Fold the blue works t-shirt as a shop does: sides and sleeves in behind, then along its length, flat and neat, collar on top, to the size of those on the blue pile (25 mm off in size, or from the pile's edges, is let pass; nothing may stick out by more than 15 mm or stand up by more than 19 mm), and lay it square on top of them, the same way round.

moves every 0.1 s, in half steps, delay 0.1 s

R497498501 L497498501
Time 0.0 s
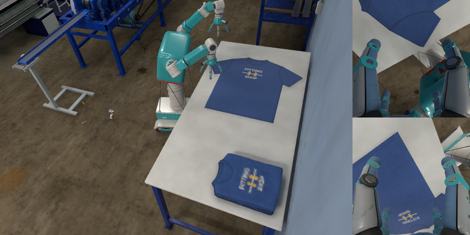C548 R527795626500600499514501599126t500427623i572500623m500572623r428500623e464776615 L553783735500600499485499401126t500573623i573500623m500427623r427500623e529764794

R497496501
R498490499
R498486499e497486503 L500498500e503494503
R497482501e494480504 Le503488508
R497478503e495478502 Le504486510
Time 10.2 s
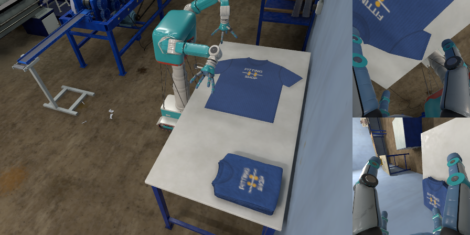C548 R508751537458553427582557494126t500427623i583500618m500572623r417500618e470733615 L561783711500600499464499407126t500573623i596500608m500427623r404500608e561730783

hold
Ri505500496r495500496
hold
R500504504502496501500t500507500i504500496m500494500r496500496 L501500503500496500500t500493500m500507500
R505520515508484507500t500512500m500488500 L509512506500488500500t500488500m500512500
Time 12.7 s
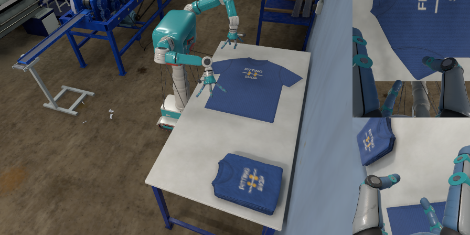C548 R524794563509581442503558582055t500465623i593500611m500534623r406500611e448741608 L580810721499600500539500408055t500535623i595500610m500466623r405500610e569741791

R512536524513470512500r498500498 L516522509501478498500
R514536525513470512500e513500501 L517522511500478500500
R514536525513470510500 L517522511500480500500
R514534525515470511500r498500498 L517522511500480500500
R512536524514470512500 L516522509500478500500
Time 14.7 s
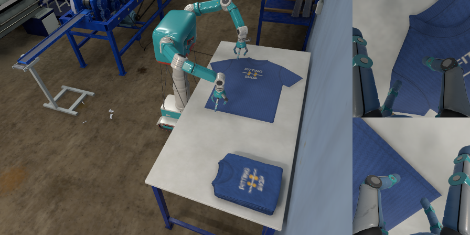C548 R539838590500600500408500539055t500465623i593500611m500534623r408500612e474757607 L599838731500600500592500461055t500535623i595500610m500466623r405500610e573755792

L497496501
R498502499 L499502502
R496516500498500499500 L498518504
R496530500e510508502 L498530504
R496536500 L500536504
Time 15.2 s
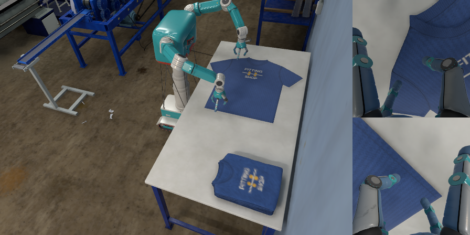C548 R539840590500600500408500539055t500465623i593500611m500534623r408500612e474758607 L599840731500600500592500461055t500535623i595500610m500466623r405500610e574755792

R497534501 L500536504
R496536500 L498536506
R496530500 L498530506499500497500
hold
R497500501 L497500501500500500500
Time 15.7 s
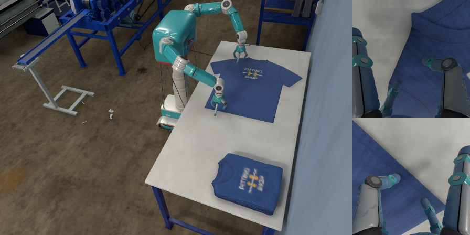C548 R538850590500600500408500539055t500465623i593500611m500534623r408500612e477762607 L599850732500600500592500461055t500535623i595500610m500466623r405500610e575761791

hold
hold
hold
hold
L497496501
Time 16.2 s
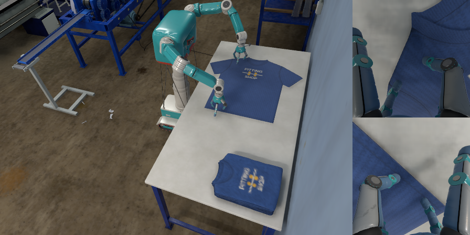C548 R538851590500600500408500539055t500465623i593500611m500534623r408500612e477762607 L599850732500600500592500461055t500535623i595500610m500466623r405500610e575762791

L497494501
hold
hold
hold
R499498502 L499498502
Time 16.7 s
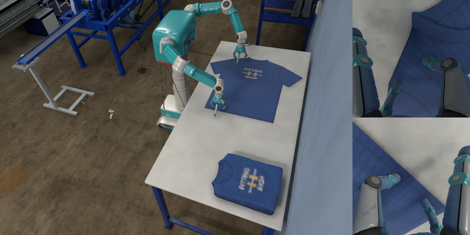C548 R538851590500600500408500539055t500465623i593500611m500534623r408500612e477762607 L599850732500600500592500461055t500535623i595500610m500466623r405500610e575761791

R499500502 L499502502
R499504502 L497504501
R498504499 L498504499
R498504499 L498504499
R498504499 L498504499
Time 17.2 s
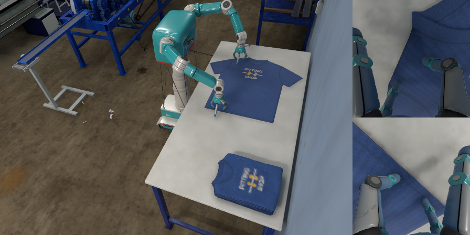C548 R538852590500600500408500539055t500465623i593500611m500534623r408500612e477763607 L599851732500600500592500461055t500535623i595500610m500466623r405500610e575762791

R499504502 L499502502
R499504502 L499502502
L500504500
L498506499
R498504499 L498504499
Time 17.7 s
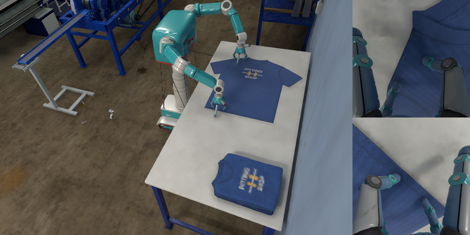C548 R538852590500600500408500539055t500466623i593500611m500534623r408500612e477763607 L599853733500600500592500461055t500535623i595500610m500466623r405500610e575763791

Rt500500501 L498504499
hold
hold
Rm500501501
Lt500500501m500499501
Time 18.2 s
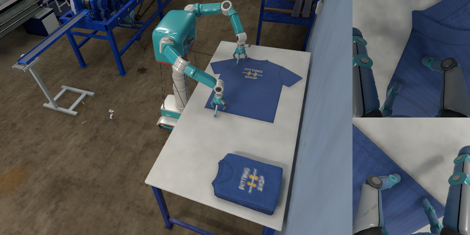C548 R538852590500600500408500539055t500466623i593500611m500534623r408500612e478763608 L599853732501600500592499461055t500534623i595500610m500466623r405500610e575764790

hold
R497504501t500506500m500496501 Lt500496501m500504501
Lt500495500
Rt500506500 Lt500494500m500505500
R498502499t500506499m500495500 Lt500494500m500505500
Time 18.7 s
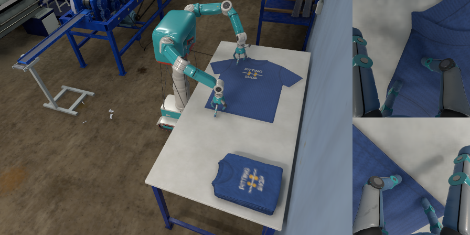C548 R538852590500600500408500539050t500469624i593500611m500533623r408500612e477763607 L599853732501600500592499461051t500532624i595500610m500468623r405500610e575764790

Rt500506500m500495500 L499504502t500494500m500505500
R498504499t500506500m500495500 Lt500494500m500505500
Rt500505500m500496500 Lt500494500m500505500
Rt500505500m500496501 Lt500494500m500504500
Rt500505500m500496501 Lt500495500m500504500
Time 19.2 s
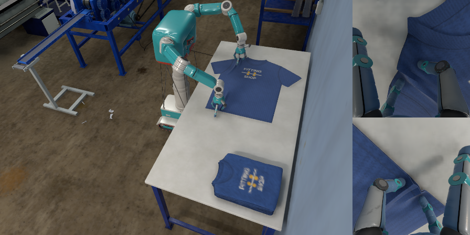C548 R538852590500600500408500539036t500477623i593500611m500527623r408500612e477763607 L599853732501600499592499461036t500523623i595500610m500474623r405500610e575764790

Rt500505500m500496500 Lt500495500m500504500
Rt500505500m500495500 Lt500495500m500504500
R498502499t500505500m500496500 Lt500495500m500504500
Rt500505500m500496500 Lt500495500m500504500
Rt500505500m500496500 Lt500495500m500504500
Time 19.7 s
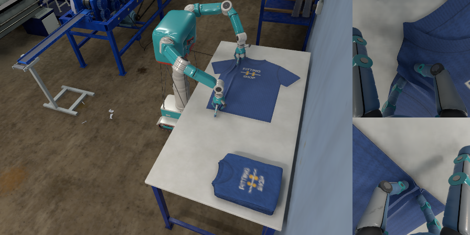C548 R538852590500600500408500539022t500485623i593500611m500521623r408500612e477763607 L599853732501600499592499461023t500515623i595500610m500479623r405500610e575764790

R497504501t500505500m500496500 Lt500496500i501500499m500504500
Rt500504500 Lt500496500r499500499
Rt500504500m500496500 Lt500496501m500504501
Rt500504501 L497504501t500496501
Rt500504501m500496501 Lt500496500m500504500
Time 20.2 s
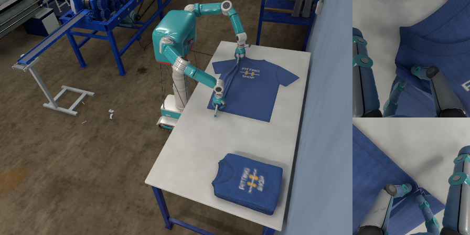C548 R539852590501600500408501539010t500492623i593500611m500516622r408500612e477763607 L599853732501600499592499461010t500508623i594500610m500484623r405500610e575764790

Rt500504500 Lt500495500m500505500
R496504498t500500499m500495500 Lt500495500m500505500
Rt500503499m500497499 Lt500499500m500505500
Rt500507497i502500498m500492496r497500498 Lt500496498m500506498
Rt500510495i498500501m500489494r501500501 Lt500492495i499500500m500511494r501500500
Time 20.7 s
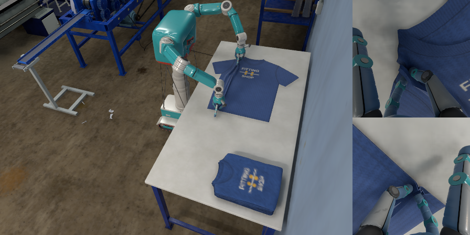C548 R538852590500600500408500539006t500494624i593500611m500514624r408500612e477763607 L599853732501600499592499461003t500504624i594500610m500487624r406500610e575764790

Ri496500504r504500503 Lt500490495i496500503m500512494r504500503
Rt500511493i496500503m500485492r505500504 Lt500488493i495500504m500516491r505500504
Rt500515490i497500502m500478487r505500504 Lt500483489i497500503m500523485r504500503
Rt500516489i497500502m500477486r505500503 Li498500502m500524485r502500502
Ri495500503 Li498500501r502500501
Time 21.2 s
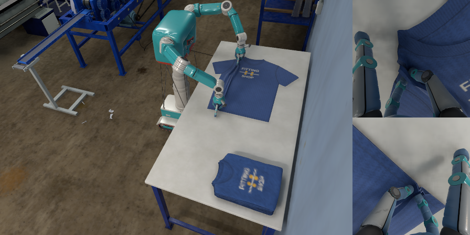C548 R539852590501600500408501539003t500497623i588500615m500513623r411500614e477763607 L599853732501600500592499461001t500503623i588500616m500488623r413500616e575764790

R496500500i495500503r503500502 L497502503
R496490498i495500503r506500503 L498492504i499500501r502500501
R498480499i495500502 L498482504r504500502
R500472500i496500502r505500503 L499474502r505500503
R498470499i496500502r505500503 L499470502r505500503
